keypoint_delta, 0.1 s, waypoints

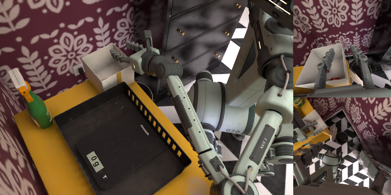R 72 302 798, -34 94 -2, 14 8 99, 116. L -61 556 592, -58 37 72, 78 0 63, 55. Camera 1466, 4 82 57, 100 -4 0

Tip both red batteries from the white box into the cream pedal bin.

R500500499500501501500501501 L494520509500501500500501500
